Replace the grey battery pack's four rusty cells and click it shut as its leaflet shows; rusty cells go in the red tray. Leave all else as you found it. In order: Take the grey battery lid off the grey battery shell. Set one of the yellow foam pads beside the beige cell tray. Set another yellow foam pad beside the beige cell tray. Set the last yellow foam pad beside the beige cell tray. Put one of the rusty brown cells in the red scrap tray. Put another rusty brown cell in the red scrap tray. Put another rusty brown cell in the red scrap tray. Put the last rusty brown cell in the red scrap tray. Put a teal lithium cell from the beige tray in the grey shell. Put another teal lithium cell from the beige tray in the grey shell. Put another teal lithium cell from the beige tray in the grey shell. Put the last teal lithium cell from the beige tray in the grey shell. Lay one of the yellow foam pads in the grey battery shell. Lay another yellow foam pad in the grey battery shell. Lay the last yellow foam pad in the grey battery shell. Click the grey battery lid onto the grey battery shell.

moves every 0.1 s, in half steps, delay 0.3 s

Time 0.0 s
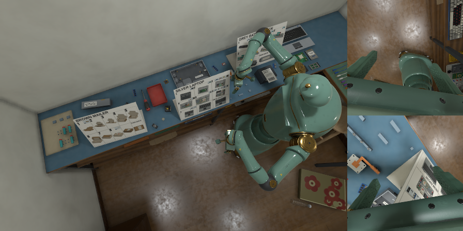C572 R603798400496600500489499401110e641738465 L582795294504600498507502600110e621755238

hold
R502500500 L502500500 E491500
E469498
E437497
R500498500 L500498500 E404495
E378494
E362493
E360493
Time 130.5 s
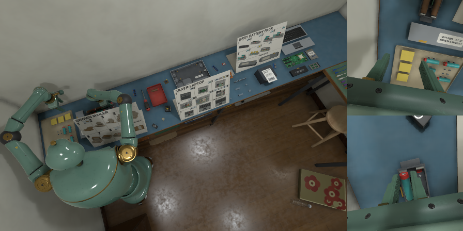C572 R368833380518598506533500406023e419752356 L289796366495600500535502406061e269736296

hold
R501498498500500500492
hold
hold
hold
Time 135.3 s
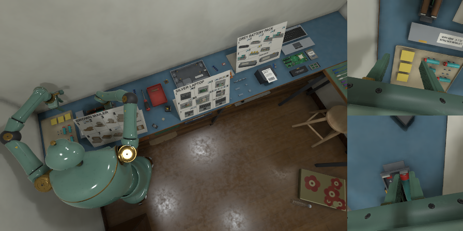C572 R370836372496600498533499406017e430744354 L289796366495600501535502406061e269736296

hold
R501500498500500500514
R501500498500500500506
hold
hold
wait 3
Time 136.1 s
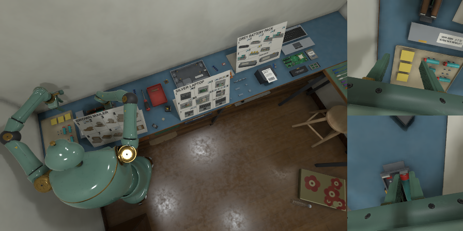C572 R370836372496600498534499406017e430744354 L289796366495600500535502406061e269736296

hold
R501484498 L496498499
R498468495 L492498499
R483456489 L485498499
R465454485 L482498497
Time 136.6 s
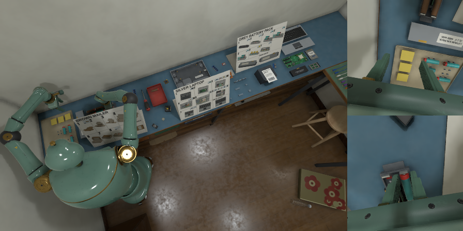C572 R370835372496600497534499406023e430743354 L289796366495600500535502406061e269736296

R451464481 L480498497
R443480476 L480498497
R438492472 L480498497
R433498473 L482498497
R432502472 L485498499
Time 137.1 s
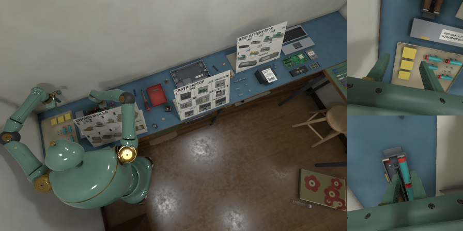C572 R359825368497600498533499406023e423739352 L284796365495600500535502406061e267737295

R432502472 L490498498
R433502473 L494498498
R432502470
R433506473
R436512476
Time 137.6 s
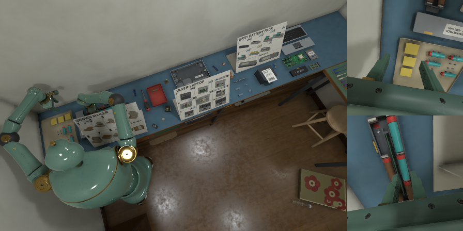C572 R340826361497600497533499406023e405741350 L280796365495600500535502406061e266738294

R450514481
R464516486
R483510494
hold
hold
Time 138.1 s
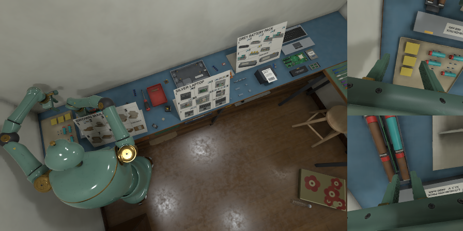C572 R325829355497600497533499406023e391747346 L280796365495600500535502406061e266738294

hold
hold
hold
L499498497
hold
hold
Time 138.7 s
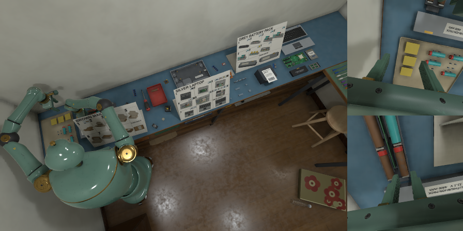C572 R324830355496600498534499406023e391747346 L280796365495600500535502406061e266738294

hold
Re494488493
Re487472484
Re481466478
Re481468476
Re478470474
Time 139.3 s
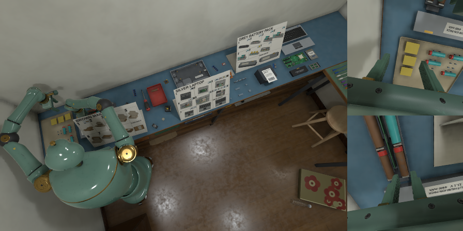C572 R324830355496600498534499406023e389744344 L280796365495600500535502406061e265738294

Re478474473 Le500502500
hold
hold
R501498498
hold
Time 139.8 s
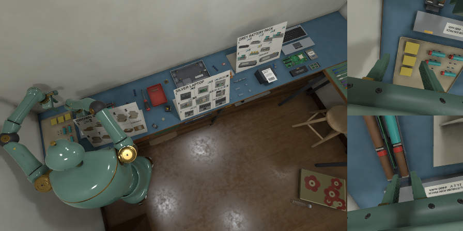C572 R324830355496600498534499406023e384737338 L280796365495600500535502406061e265738294

hold
R500504500
R499508502
R497514501
R497518501e501520509
R498520499e504524512
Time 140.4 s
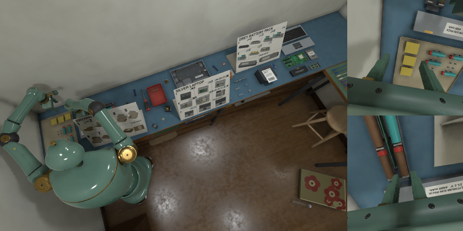C572 R324831355496600498534499406023e384738338 L280796365495600500535502406061e265738294

R498518499e503520510
R501514498e502516507
R501510498e503514508
hold
R503502499
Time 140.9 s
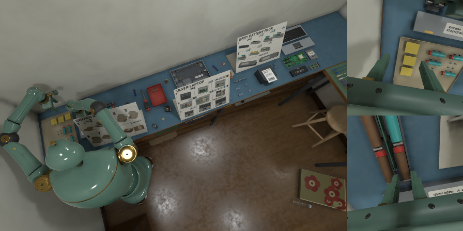C572 R324836356497600497534499406023e384744341 L280796365495600500535502406061e265738294

hold
R501502498500500500492
hold
hold
R502502501500500500492
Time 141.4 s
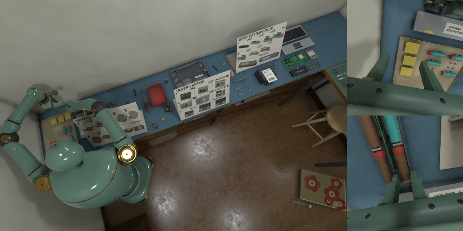C572 R323836356496600498533499406023e385744341 L280796365495600500535502406061e265738294

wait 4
R500500500
R500498500
R500494500e506504507
R502492501e510504508
R502492501e508504507
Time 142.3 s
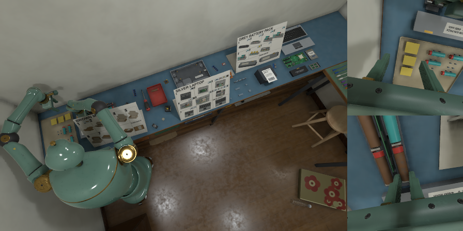C572 R324836355496600497533499406017e385744341 L280796365495600500535502406061e265738294

Re505504504
R501498498
hold
hold
hold
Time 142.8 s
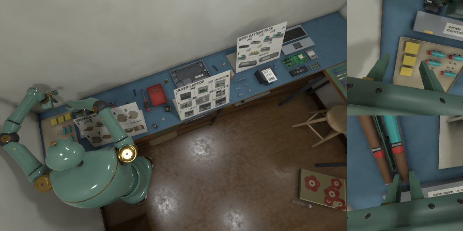C572 R324835356496600497533499406017e386745343 L280796365495600501535502406061e265738294

R501492498
R501484498e507498505
R500482500e509502505
R497484501e506500502
R498480499e502496501
R501484498
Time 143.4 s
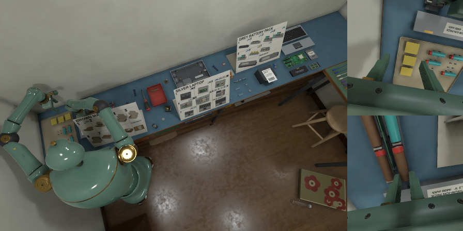C572 R324832356496600497533499406017e388745343 L280796365495600500535502406061e265738294

R500488500
hold
hold
hold
R503484499
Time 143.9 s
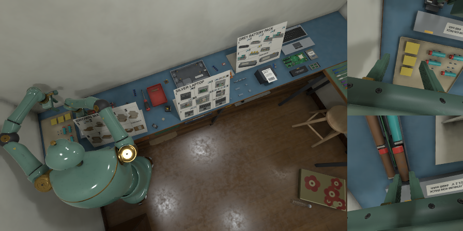C572 R323829356496600497533499406017e388744343 L280796365495600501535502406061e265738294

R512468502
R540462513
R568466524
R580476531
R582488531
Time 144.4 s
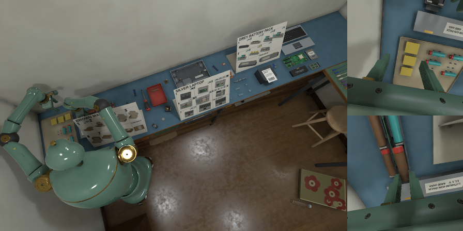C572 R327824357496600498533499406017e393740344 L280796365495600500535502406061e265738294

R581496529
R582500527
R584504528
R585504530
R586504528e576504510
